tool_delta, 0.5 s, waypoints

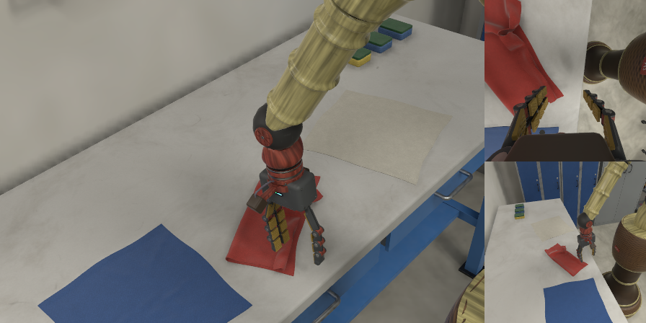R 43 804 709, 10 99 -9, 75 -13 -65, 80. Camera 868, -5 63 77, 100 8 0

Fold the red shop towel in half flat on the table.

R492479507500505465500
